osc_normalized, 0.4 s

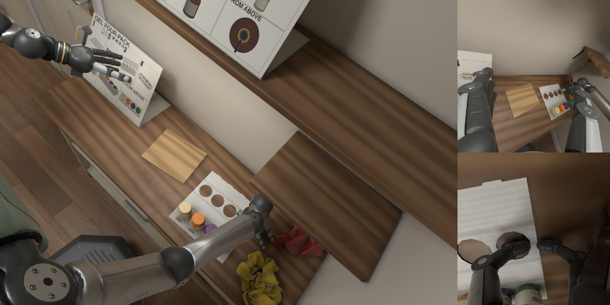R 625 -366 1, 0 -6 -100, 3 -100 6, 10, tips 0 -16 129, 23 103 129, 0 12 131, -23 99 133. L 530 236 410, 75 -47 -46, -28 -86 42, 126, tips 0 76 145, 23 -74 147, 0 -74 147, -23 -74 147. Base. Camera 214 -388 1105, 46 24 -86, 69 -70 17

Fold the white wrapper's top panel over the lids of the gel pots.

[0.000, 0.000, 0.000, 0.000, 0.000, 0.000, 0.92, 0.000, 0.029, 0.004, 0.000, 0.000, 0.000, 0.000, 0.017, 0.001, 0.000, 0.000, 0.000, 0.001, 0.000, 0.000, 0.000, 0.000, 0.000, -1.00, 0.000, 0.000, 0.000, 0.000, 0.000, 0.000, 0.000, 0.000, 0.000, 0.000, 0.000, 0.000, 0.000, 0.000, 0.000]
